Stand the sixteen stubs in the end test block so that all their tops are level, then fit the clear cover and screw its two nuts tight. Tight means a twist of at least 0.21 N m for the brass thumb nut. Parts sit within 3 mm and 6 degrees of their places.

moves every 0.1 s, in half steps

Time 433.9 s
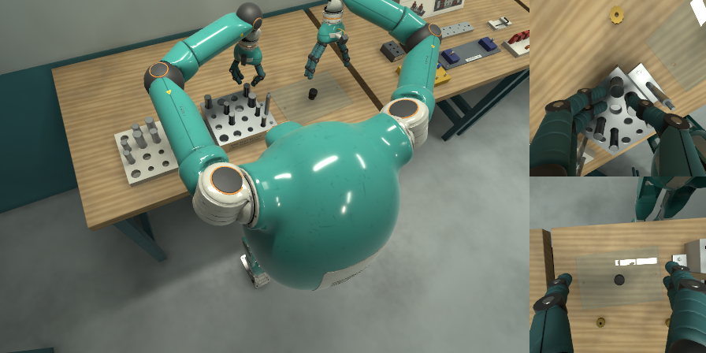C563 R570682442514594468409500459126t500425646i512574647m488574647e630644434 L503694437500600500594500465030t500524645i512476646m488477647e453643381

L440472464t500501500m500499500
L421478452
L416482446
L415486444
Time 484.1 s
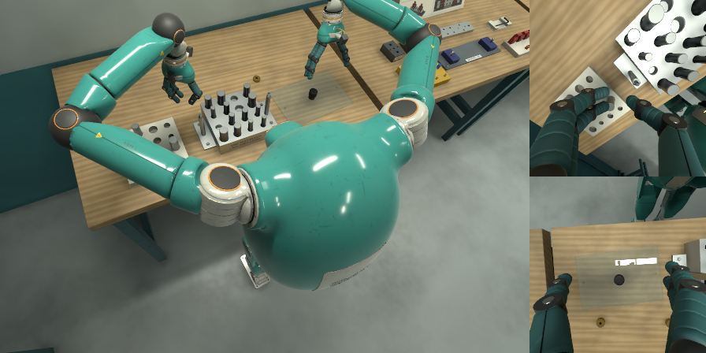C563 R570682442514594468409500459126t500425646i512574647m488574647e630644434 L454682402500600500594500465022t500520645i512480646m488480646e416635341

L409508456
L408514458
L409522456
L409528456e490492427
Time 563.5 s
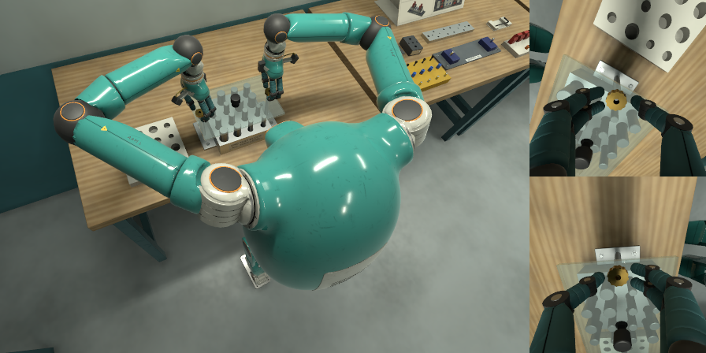C563 R522695426501600500550500413036t500473645i512526646m488526647e594645440 L466695401500600500415500553036t500527645i512474647m488474647e418635344

R500498500500380500500 L498500499500382500500
R500498500500382500500 L498500499500380500500e499488497
R498500499500382500500 L499500497500380500500
R498500499500388500500e499496502 L501498498500390500500
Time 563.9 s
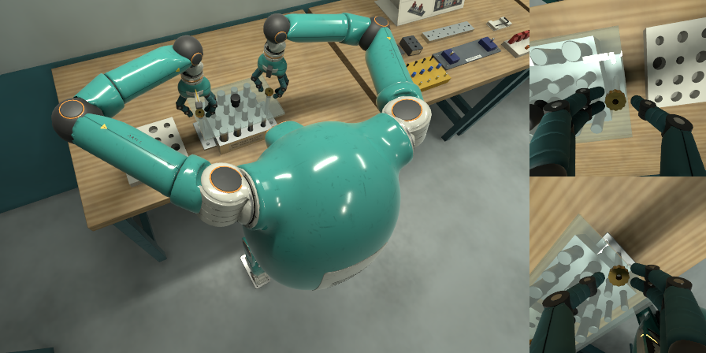C563 R522694426500600500596500474036t500473645i512526646m488526647e594646440 L466695401500600500403500478036t500527645i512474647m488474647e418633343

R500500500500430500500 L500498500501430498500
R500500500500476500500
L500500500500496500500
hold
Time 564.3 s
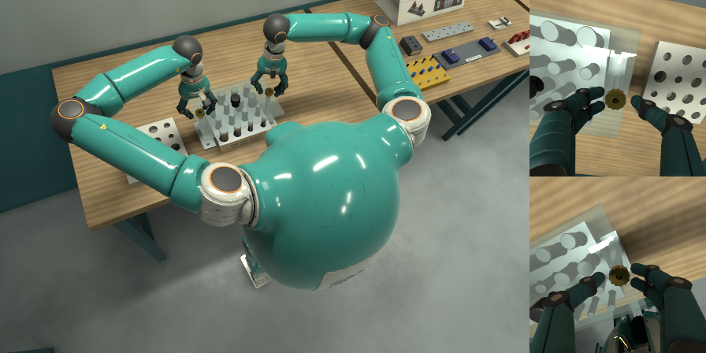C563 R521694426500600500600500505036t500473645i512526646m488526647e594645440 L466694401500600501414500449036t500527645i512474647m488474647e418633343

hold
Rt500504500i500497500m500495500 L502500501500502500500t500496500i500504500m500505500
R500500500500502500500t500505500i500496500 Lt500495500i500505500m500506500
R500500500500504500500i500496500m500495500 L500500500500504500500
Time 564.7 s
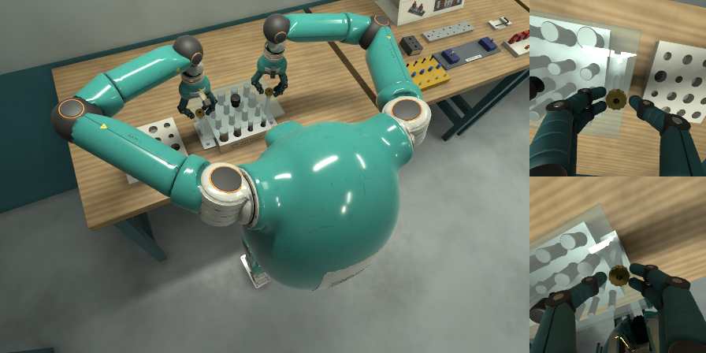C563 R521694426500600500600500504029t500477645i512523646m488522647e594645440 L466695401500600500414500450029t500524645i512477647m488478647e418633343

R502500501500506500500t500505500i500496500m500495500 L500500500500506500500t500495500i500505500m500506500
R502500501500508500500t500505500i500496500m500495500 L500500500500508500500t500495500i500505500m500506500
R499500502500516500500i500496500m500495500 L502502501500518500500t500495500i500505500m500501499
R499500502500546500500t500499500i500496501m500499500 L500502500500548500500t500499500i500501500m500502499
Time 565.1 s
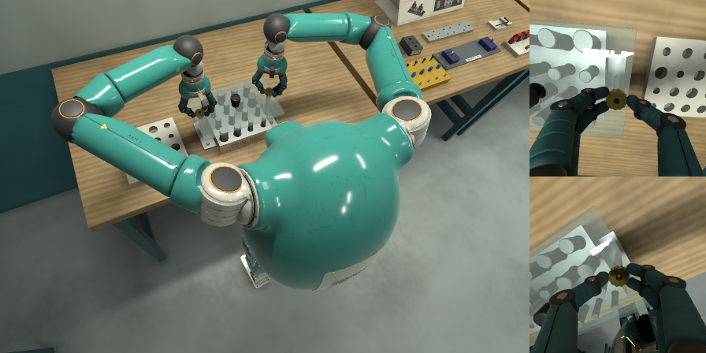C563 R522694427500600500600500497023t500479646i512520646m488519647e594645440 L466695401500600501410500457022t500520646i512480647m488481647e418633344

R499502502500578500500t500503499i500499500m500496499 L500500500500578500500t500494498i500504499m500506498
R499500502500602500500t500509497i500495498m500492497 L499500502500600500500t500488495i500508497m500511497
R500500500500614500500t500515494i500492496m500487495 L499500502500614500500t500485494i500512496m500513496e500502500
R500500500500618500500t500516494i500490496m500485495 L500500500500618500500
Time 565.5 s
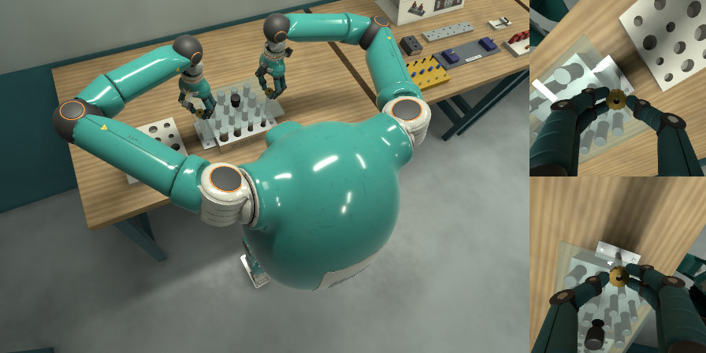C563 R522695427501600500566499424021t500481645i512519646m488519647e594646440 L466695401501600500407500536020t500519645i512481647m488482647e418634344

R502498501500618500500e504492500 L500498500500618500500t500485494m500513496
R502498501500618500500i500490497 L500500500500620500500i500511496
R501498498500618500500 L501500498500620500500
R501498498500620500500 L501500498499618502500
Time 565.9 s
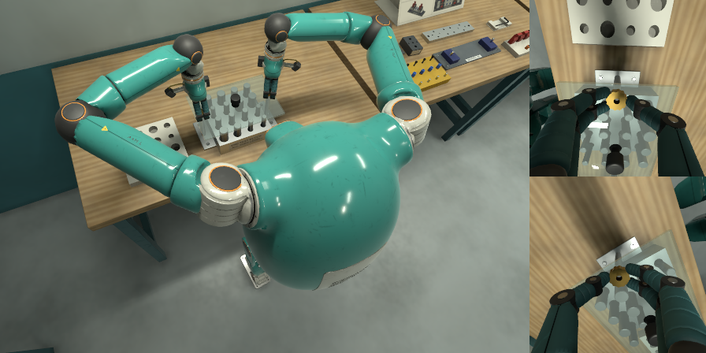C563 R522695427500600499482499402020t500481645i512518646m488519647e595645440 L466695401501600500470501595020t500519645i512482646m488482647e418636344

R501498498499620502500 L503500499499618502500
R501498498499618502500 L501500498499620502500e502500504
R501498498500618500500 L501500498500620500500
R499498497500620500500e502492501 L501500498500618500500
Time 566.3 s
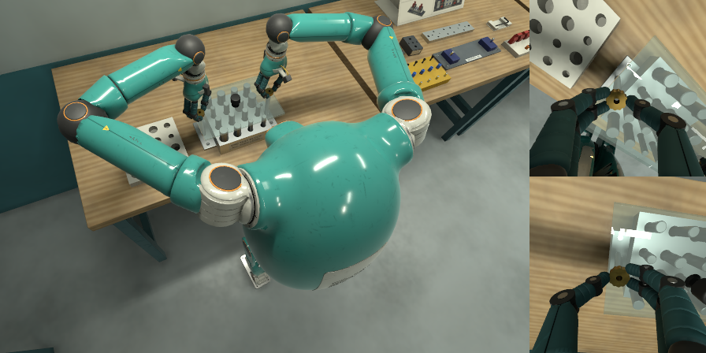C563 R522695427499600500412499452020t500481645i512518646m488519647e596645440 L467695401499600499556501583020t500519645i512482646m488482647e418637345

R499500497499618502500 L499500497499618502500
R499498497499618502500 L499500497499618502500
R498498499500620500500 L499500497499618502500
R498500499500620500500 L498500499499620502500e499498497
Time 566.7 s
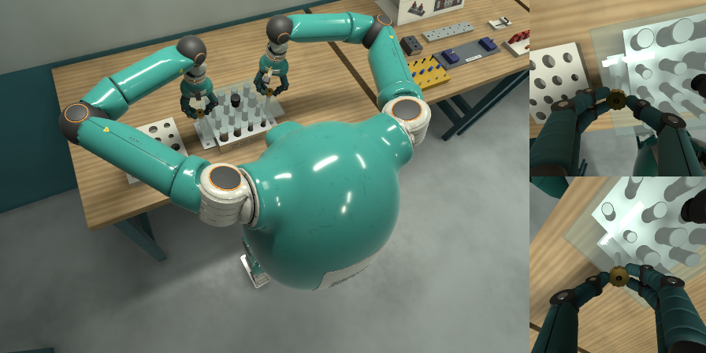C563 R522695426499600501408498539020t500481645i512518646m488518647e596645441 L467695401498600500600502508020t500519645i512482646m488482647e418638345

R499500497502620501500 L498498499500620500500
R498500499502618501500 L497498498502618501500
R497500498500618500500e494492501 L498500496502618501500
R497500498500620500500 L498500496501620503500
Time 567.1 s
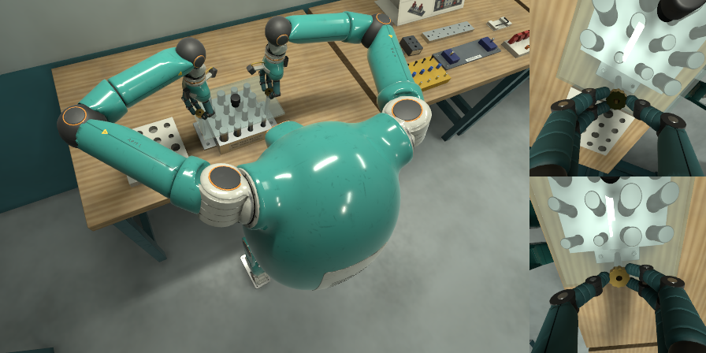C563 R522695426500600502473498596020t500481645i512518646m488519647e595644440 L467695401498600503569503428020t500519645i512481646m488482647e418639344

R498500499502620501500 L497498498499620502500
R497498501502618501500 L497498498500620500500e496498491
R497498501500618500500 L497500498502618501500
R497498501500618500500 L497500501502618501500
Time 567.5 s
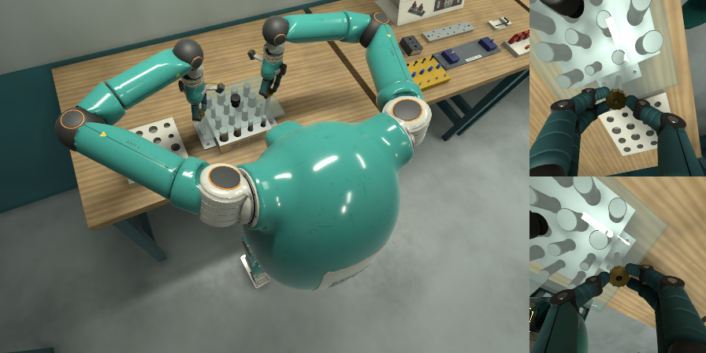C563 R522695426502600502558497582020t500481645i512518646m488519647e593644440 L466695401500600504487504401020t500519645i512481646m488482647e417639342

R499500502503612499500 L497500501500612500500
R500500500501570498500 L497500501500570500500
R500498500500526500500 L500500500500526500500
hold
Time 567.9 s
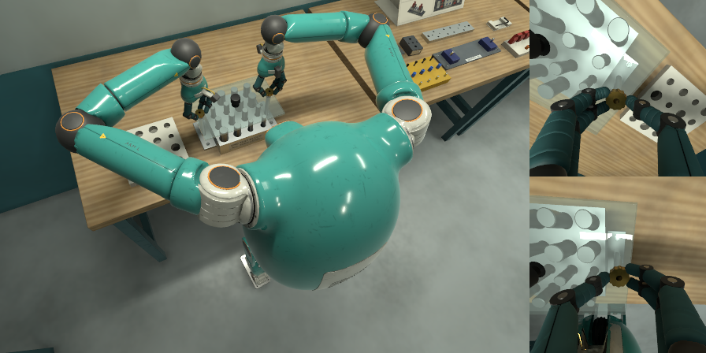C563 R522695426503600502586497550020t500481645i512518646m488519647e593644440 L466695401502600503446504416020t500519645i512481646m488482647e417640342

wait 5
R500496500
hold
hold
Rt500511496i500493497m500489496 L500498500500498500500t500489496i500509497m500510497
R500496500500498500500t500504499i500497499m500496499 Lt500496499i500503499m500503499
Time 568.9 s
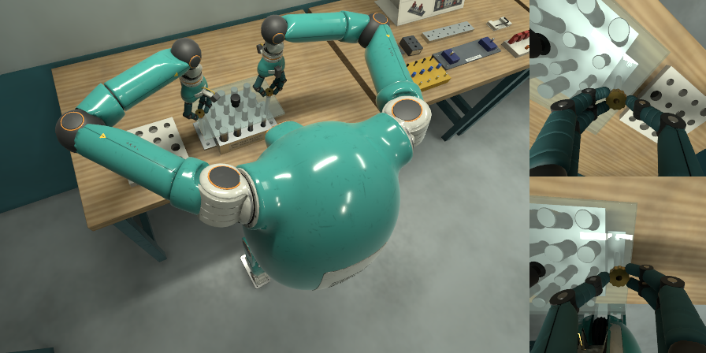C563 R522695426503600502586497551021t500481645i512518646m488519647e593644440 L466695401502600503447504415020t500519645i512481646m488482647e417640342

R500498500500494500500t500499500i500501500m500501500 L500500500500496500500t500501500i500499500m500499500
R501498498500486500500t500498500i500502500m500502500 L500500500500488500500t500502500i500498500m500498500
R501500498500452500500t500497500i500503500m500503500 L500500500500452500500t500503500i500497500m500497500
R501500498500416500500t500496500i500504500m500504500e503494499 L500500500500414500500t500504500i500496500m500496500
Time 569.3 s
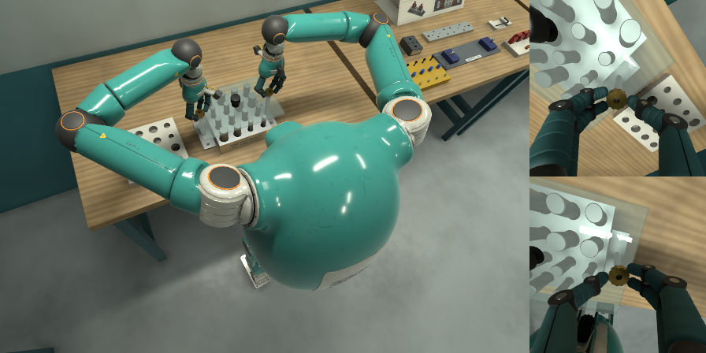C563 R522695426502600502570497571026t500478646i512521646m488521648e593644440 L466695401501600504470504405026t500522645i512478647m488479647e417640342

R503500499500394500500t500494500i500506500m500506500 L503500499500392500500t500506500i500494500m500494499
R503500499500384500500t500496500m500505499 L503500499501384498500t500504500i500496500e502490504
R503502499500382500500i500503500m500503499 L503500499501382498500
R501500498500380500500t500499500 L502498501500382500500t500501500
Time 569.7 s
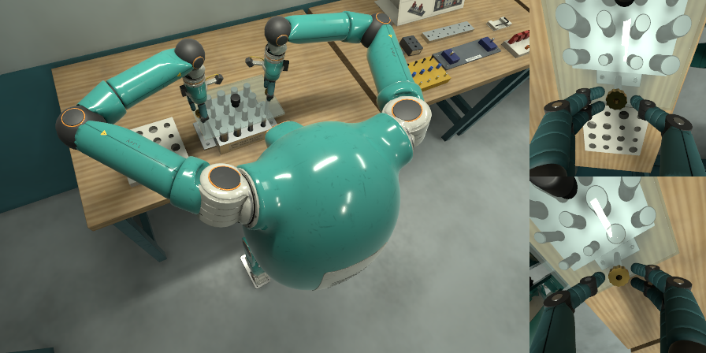C563 R522695426500600503491497600036t500473646i512526647m488526647e595644440 L467695401498600503554504416035t500526645i512474647m488474646e417639343

R500498500500380500500 L501500503500382500500
R502498501500382500500 L501500503500382500500
R502500501500382500500 L502500501500382500500
R502502501500382500500e509498501 L502500501500382500500e503492507
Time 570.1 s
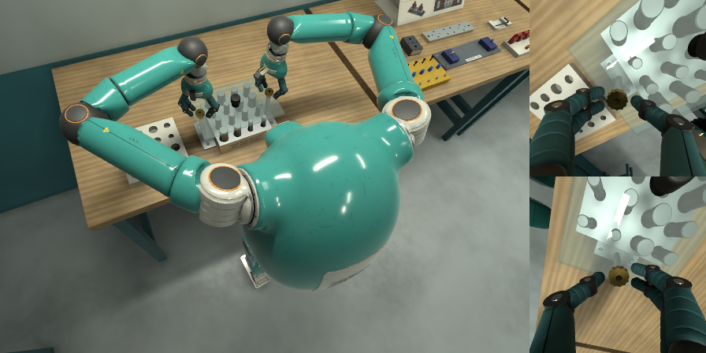C563 R522695426497600502417497555036t500473646i512526647m488526647e596645441 L467695401496600501599504489036t500527645i512474647m488474646e418639345

R502500504500382500500 L499500502500380500500
R502498504500380500500 L496500502500380500500
R499500502500380500500 L499500502500382500500
R499500502500380500500 L499498502500380500500
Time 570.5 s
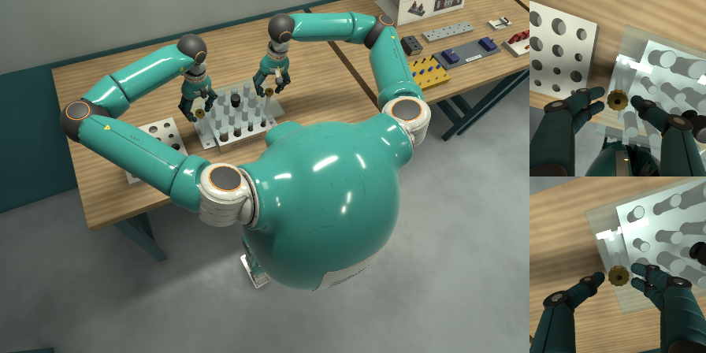C563 R522695426497600499405496469036t500473646i512526647m488526647e597645441 L466695401497600497571504571036t500527645i512474647m488474646e419638346

R499500502500380500500 L499498502500380500500e499490497
R499500502500382500500 L497500501500382500500
R497500501500382500500 L497500501500382500500
R497500501500382500500 L497502501500382500500
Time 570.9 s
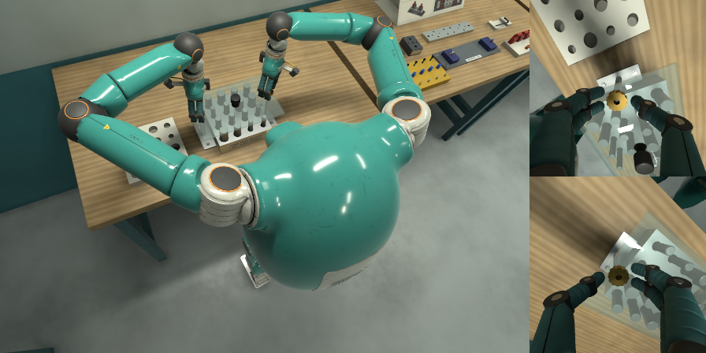C563 R522695427499600497454496411036t500473646i512526647m488526647e596646441 L466695401500600496500504600036t500527645i512474647m488474646e419636346

R499500502500380500500e491494499 L498500499500380500500
R498500499500380500500 L499500497500380500500
R498498499502382501500 L499500497500382500500
R498500499500382500500 L498502499500382500500
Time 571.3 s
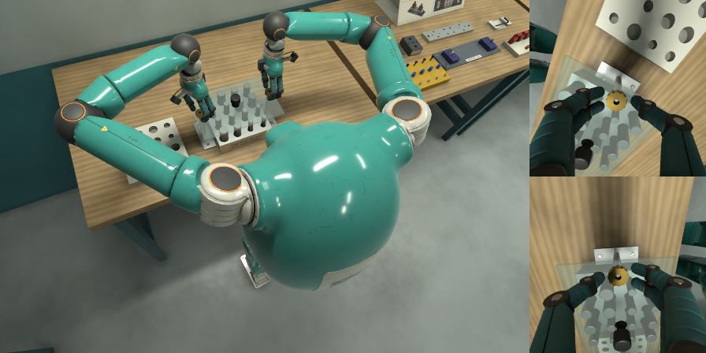C563 R522694427502600497551497414036t500473646i512526647m488526647e594646440 L466695401503600498415504553036t500527645i512474647m488474646e418636344

R498500499500382500500 L498500499500382500500e496488491
R498500499500380500500 L499498497500382500500
R499500497500380500500 L501498498500380500500
R499498497500390500500 L501500498500388500500
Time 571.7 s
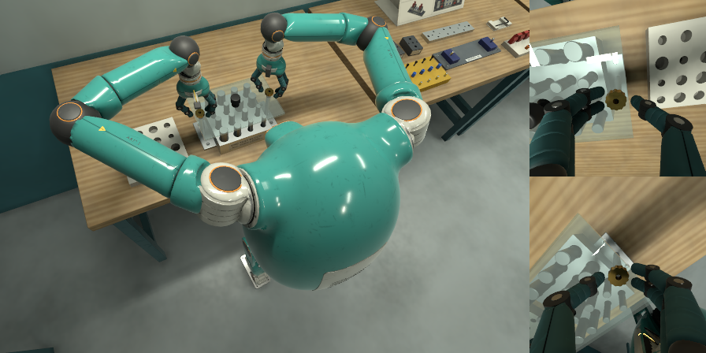C563 R522694426504600499599496485036t500473646i512526647m488526647e592646440 L466695401503600501405503468036t500527645i512474647m488474646e417634342

R499500497500430500500 L500500500500432500500
R500500500 L500500500500476500500
R500500500500496500500
hold
R500500500t500505500i500496500m500496500 Lt500496500i500504500m500504500
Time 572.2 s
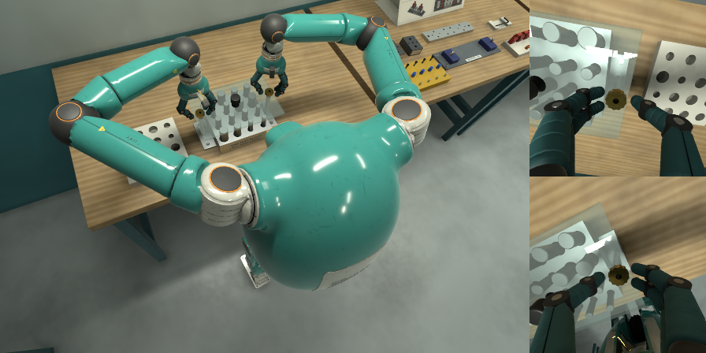C563 R522694426504600500600496506036t500473646i512526647m488526647e592646440 L466695401503600502414503449036t500527645i512474647m488474646e417633342

R500500500500502500500i500495500m500495500e503492499 Lt500495500i500505500m500505500
Rt500505500i500495500m500495500 L500500500500502500500i500505500
R499500502500504500500t500505500i500495500m500495500 L502500501500504500500t500495500i500505500m500505500
R500502500500506500500t500505500i500495500m500495500 L501500498500506500500t500495500i500505500m500505500
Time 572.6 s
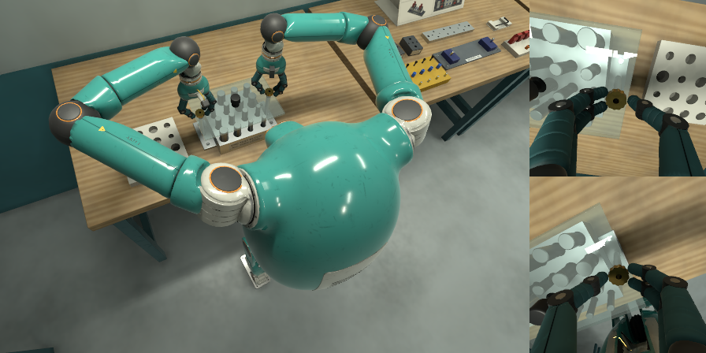C563 R522694426504600500600496504026t500478646i512521647m488521647e592645440 L466695401503600502413503451026t500522645i512479647m488478646e417633342

R500500500500508500500t500505500i500495500m500495500 L500500500500508500500t500495500i500505500
R502500501500516500500t500500499i500499500m500495500 L500500500500518500500t500499500i500501500m500501500
R501500503500548500500t500506498i500496499m500496499 L500500500500548500500t500494498i500505498m500504499
R501502503500580500500t500512495i500492497m500492497 L499500502500578500500t500489495i500509496m500508497
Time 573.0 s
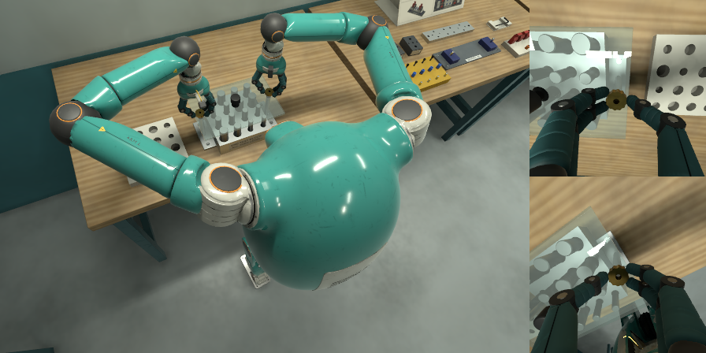C563 R522694427504600500599496486023t500479646i512519647m488519647e592645440 L466695401503600501405503468023t500520646i512480647m488480647e417634342

R501502503500600500500t500518494i500489496m500489496 L501500503500600500500t500485494i500513496m500512496
R502500501500612500500t500516494m500489496 L501500503500612500500i500512496e503500507
R502500501500618500500t500516494i500489496m500489496 L502498501500618500500i500512496
R503500502500620500500 L502498501500620500500t500486494
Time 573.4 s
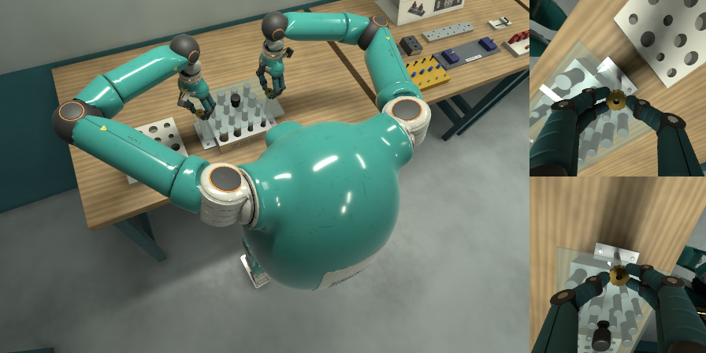C563 R522695427502600497558496418020t500481645i512519646m488519647e594646440 L466695401503600498411504546020t500519645i512482646m488481646e418635343

R503500499500620500500e511494502 L503500502500620500500
R503500499500620500500 L503500502502618501500
R503500499500618500500 L503500499502618501500
R503500499500618500500 L503498499500620500500
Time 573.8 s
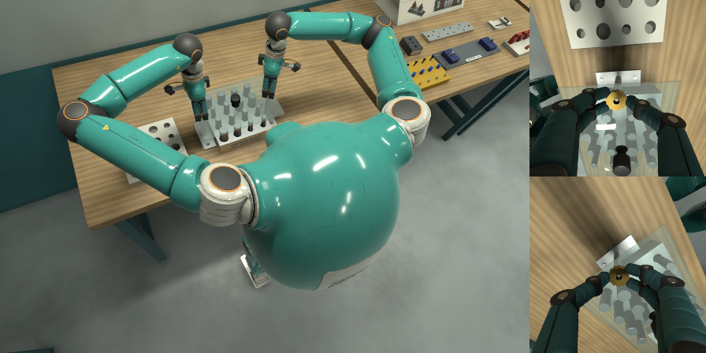C563 R522695427499600496472496404020t500481645i512518646m488518647e596646441 L466695401501600497481503598020t500519645i512482646m488482646e418637345

R501500498500620500500 L503500499500620500500e504500505
R502500497500620500500 L502500497500618500500
R502500497500618500500 L502498497500618500500
R499500497500620500500 L501500498500618500500
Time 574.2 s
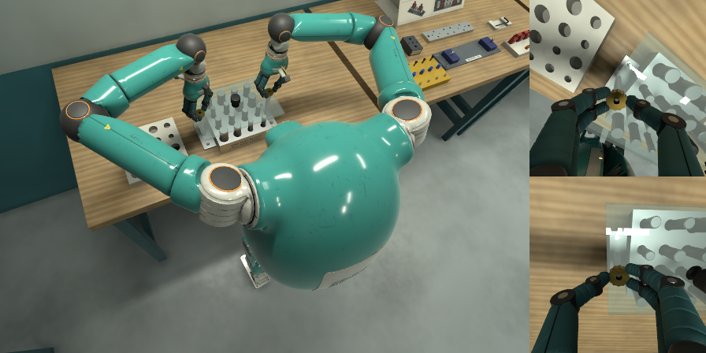C563 R522695427497600499408496462020t500481645i512518646m488519647e597645440 L467695401498600497564503576020t500519645i512482646m488482646e419637346

R499500497500620500500 L501500498500618500500
R500500496500618500500e497492501 L499500497502618501500
R498500496500620500500 L499500497500620500500
R498500496500620500500 L499498497500620500500e497496493
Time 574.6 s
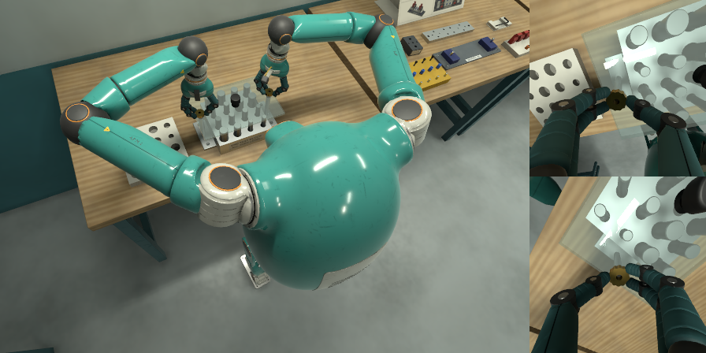C563 R522695426497600502413496549020t500481645i512518646m488519647e597644440 L467695401497600500600503498020t500519645i512482646m488482646e419639346

R498500499500618500500 L499498497500618500500
R498500499500618500500 L498498496500618500500
R497500501500620500500 L497500498500618500500
R497500501500620500500e491494499 L498500499500618500500
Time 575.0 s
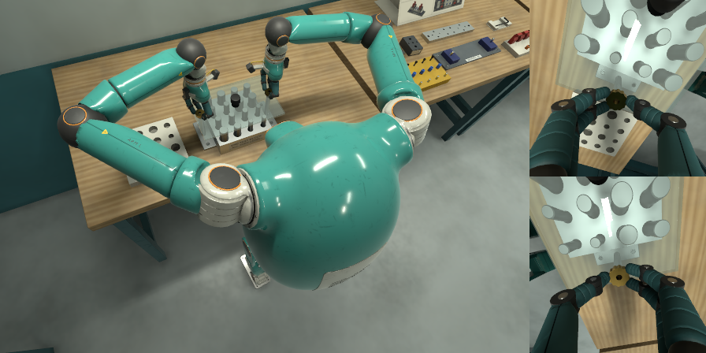C563 R522695426500600503483497598020t500481645i512518646m488518647e595644440 L467695401498600503561503421020t500519645i512482646m488482646e418639344

R497500501500620500500 L498498499500620500500
R497500501502620501500 L498500499500620500500
R497500501502620501500 L497500501500618500500
R499500502500610500500 L497500501500610500500e498498496
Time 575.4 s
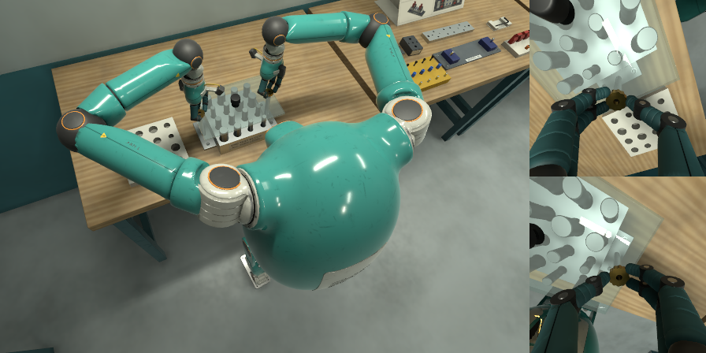C563 R522695426503600503567496574020t500481645i512518646m488519647e593644440 L467695401501600503476504403020t500519645i512482646m488482646e417641342

R499500502500568500500 L497500501500568500500
R500500500500524500500 L497498501500524500500
R500500500
L500500500
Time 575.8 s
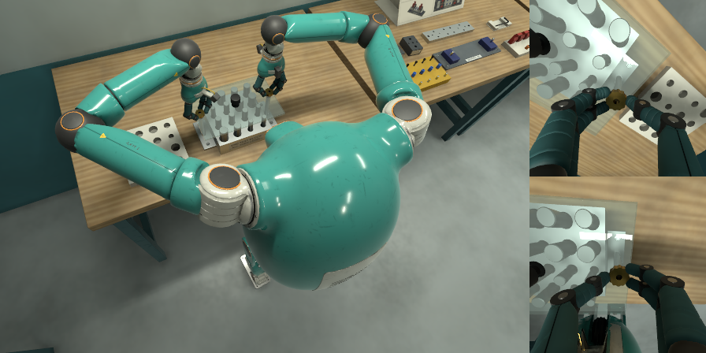C563 R522695426503600502586496551020t500481645i512518646m488519647e592644440 L466695401502600503448504415020t500519645i512482646m488482646e417640342

R500500500500500500500
hold
Rt500508497i500494498m500494498 Lt500493498i500506498m500506498
R500500500500498500500t500499500i500499500m500499500 Lt500501500i500501500m500501500
R500500500500496500500t500498500i500501500m500502500 L500498500500496500500t500502500i500498500m500498500
R500500500500496500500t500497500i500503500m500503500 L500498500500494500500t500503500i500497500m500497500
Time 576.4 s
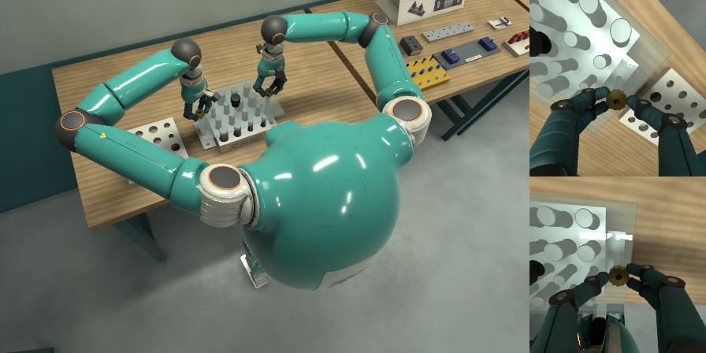C563 R522695426503600502585496552023t500479646i512519647m488519647e593644440 L466695401502600503449504414023t500521645i512481647m488481647e417640342

R500500500500472500500t500497500i500504500m500504500 L500500500500472500500t500503500i500496500m500496500
R500500500500432500500t500494500i500507500m500506500 L501500498500432500500t500505500i500494500m500495500
R501500498500402500500t500495500i500505500e506494502 L501500498500402500500
R503498499500388500500i500503500 L503500499500388500500m500497500
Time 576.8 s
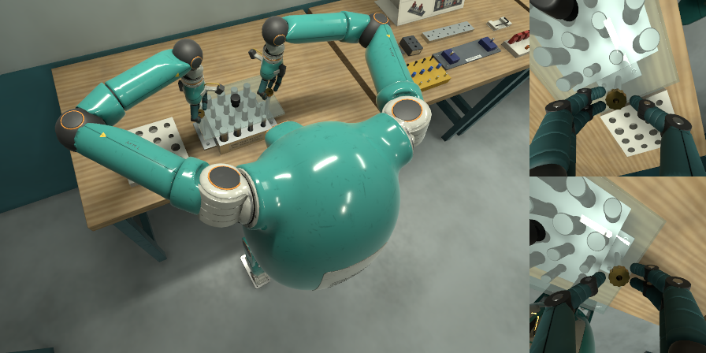C563 R522695426502600503545496589035t500474646i512526647m488525647e593644440 L466695401500600504502504400033t500526645i512475647m488475647e417640342

R503498499500382500500 L502500501500384500500
R503500499500380500500 L503500502500382500500t500501500
R503502499500380500500 L502500501500380500500e506490509
R502500501500382500500 L502500501500380500500
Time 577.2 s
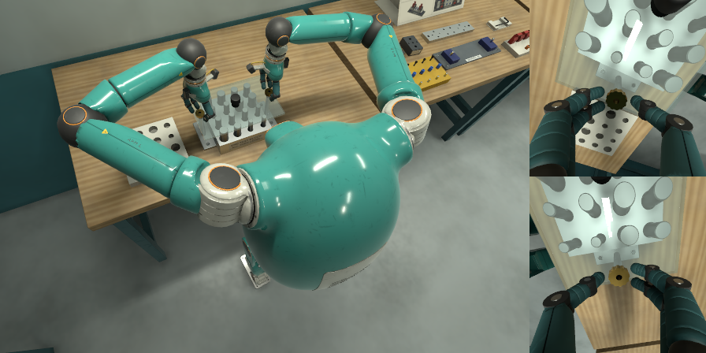C563 R522695426499600504459496591036t500473646i512526647m488526647e595644441 L467695401497600502579504439035t500527645i512474647m488474647e418639344

R502498501500382500500 L501500503500382500500
R502500501498380499500 L500502500500382500500
R501500503498380499500 L499500502500382500500
R502500504500382500500 L499500502500380500500
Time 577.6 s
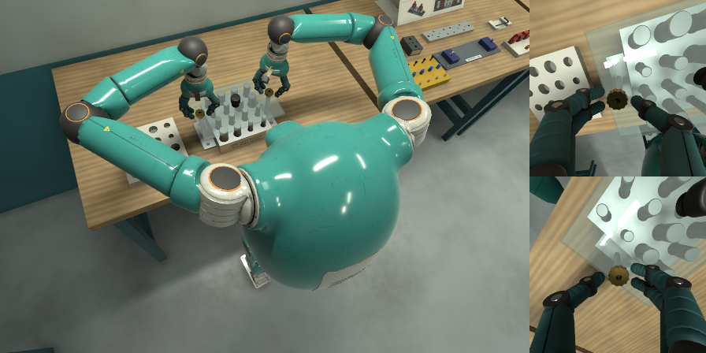C563 R522695426497600501403497524036t500473646i512526647m488526647e597645440 L467695401496600499597504523036t500527645i512474647m488474647e419638346

R501500503500382500500e504498500 L499500502500380500500e502492504
R499500502500380500500 L499500502500382500500
R499500502500380500500 L498500503500382500500
R499500502500382500500 L499500502500382500500
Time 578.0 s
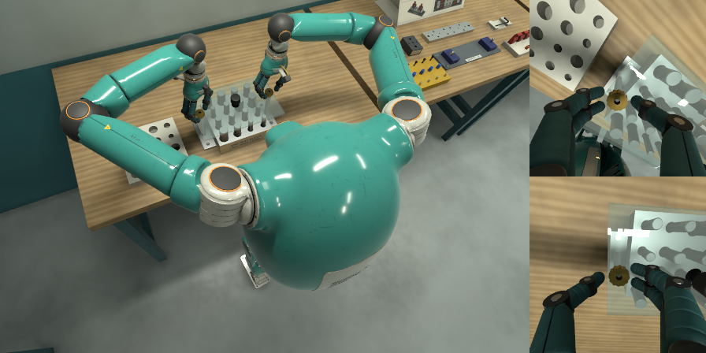C563 R522695427497600498420497439036t500473646i512526647m488526647e597645440 L466695401498600497542504591036t500527645i512474647m488474647e419637346

R497500501500382500500 L500500500500382500500
R497500501500382500500 L498500499500382500500
R497500501500380500500 L497500498500382500500e496488491
R498500499500382500500 L498498499500382500500
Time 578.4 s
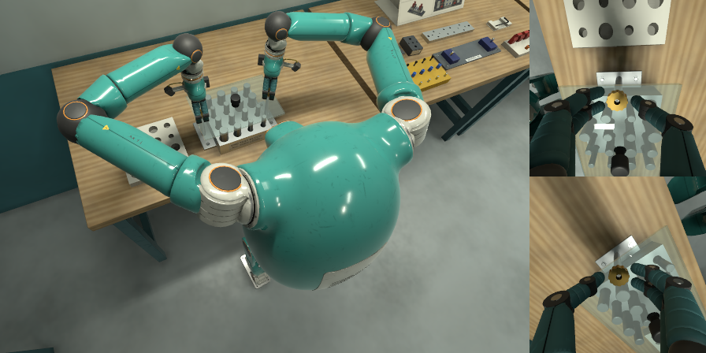C563 R522695427500600496497496400036t500473646i512526647m488526647e595646440 L466695401502600497456503590036t500527645i512474647m488474647e418636345

R498500499500382500500e491494499 L498498499500382500500
R498500499500380500500 L498500499500382500500
R498500499500380500500 L499500497500382500500
R498502499500382500500 L499500497500382500500
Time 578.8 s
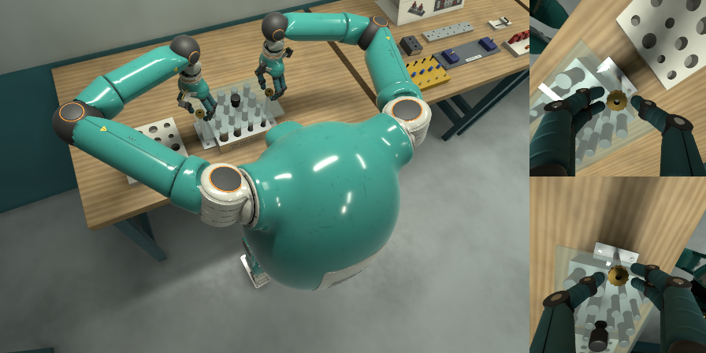C563 R522695427503600498576496436036t500473646i512526647m488526647e593646440 L466695401503600499403504523036t500527645i512474647m488474647e418635343

R498500499500382500500 L501500498500382500500
R498498499500380500500 L501500498500380500500
R498498499500406500500 L500500500500408500500
R500500500500454500500 L500498500500456500500
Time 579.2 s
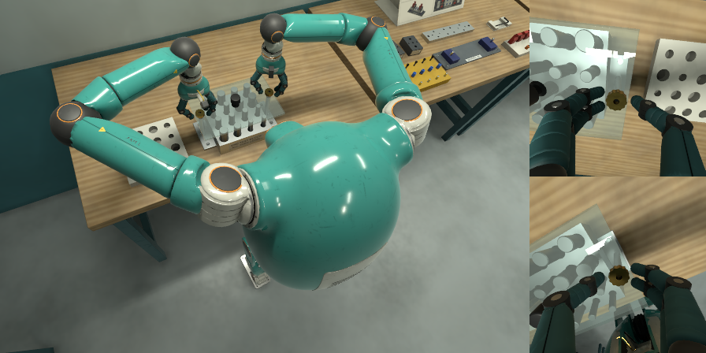C563 R521695426504600500600496505036t500473646i512526647m488526647e592646440 L466695401503600502413503451036t500527645i512474647m488474647e417634342

L500500500500488500500
L500500500
hold
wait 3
R500502500
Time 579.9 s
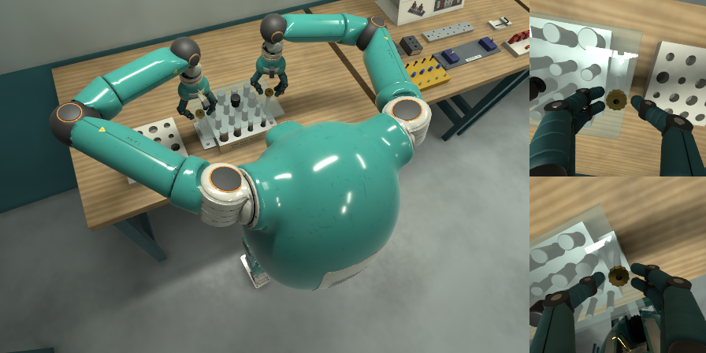C563 R522695427504600500600496506036t500473646i512526647m488526647e592646440 L466695401503600502414503449036t500527645i512474647m488474647e417634342

hold
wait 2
Rt500505500i500495500m500494500 Lt500496500i500505500m500505500
R498498499500502500500 L499502502500502500500
R498498499500504500500t500505500i500495500 L499500502500504500500t500496500i500505500m500505500
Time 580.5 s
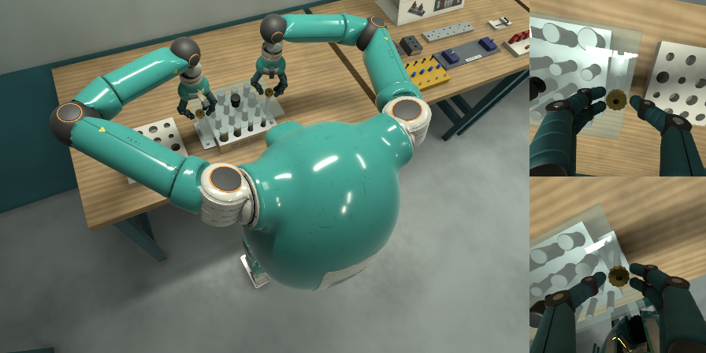C563 R521695426504600500600496505030t500476646i512523647m488523647e592646440 L466695401503600502414503450030t500525645i512477647m488477647e417634342

R500500500500506500500t500505500i500495500m500494500 L500500500500506500500t500496500i500505500m500505500
R500500500500508500500t500505500i500495500m500494500 L500500500500508500500t500496500i500505500m500505500
R500500500500518500500t500505500i500495500m500499500e503494502 L500500500500516500500t500496500i500505500m500505500e499494497
R499502502500548500500t500503499i500498499m500497499 L498500499500546500500t500501500i500501499m500501499
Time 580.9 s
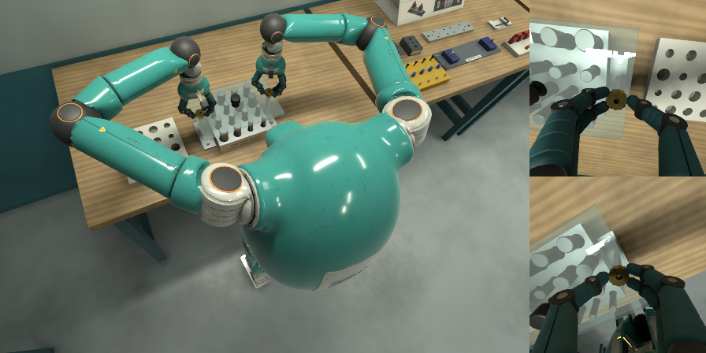C563 R522695427504600500600496497023t500480646i512519647m488520648e592646440 L466695401503600502410503457023t500521645i512480647m488481647e417634342

R499502502502578501500t500509497i500494498m500492497 L497500501500580500500t500495498i500505498m500504498
R499502502500600500500t500514494i500490496m500487495 L499502502500602500500t500489496i500509497m500509497
R502502501500612500500t500514494i500489496m500487495 L499502502500612500500t500485495i500513496m500513496
R502502501500618500500t500515494i500487496m500486495 L500500500500616500500m500512496
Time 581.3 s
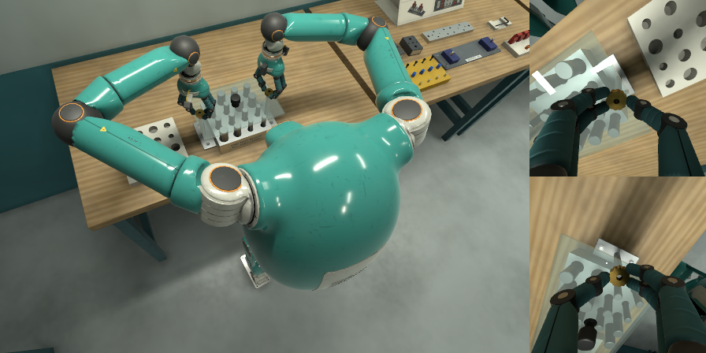C563 R522695427503600498574496433021t500481645i512519646m488519647e593646440 L466695401504600499403504526021t500519645i512481647m488482646e418635343

R502500501500618500500i500488496m500487496e512496500 L502500501500618500500m500512496e504502509
R503500499500620500500 L502500501500620500500t500487495i500512496
R503500499500620500500 L500500500502620501500
R503500499500620500500 L500500500502618501500
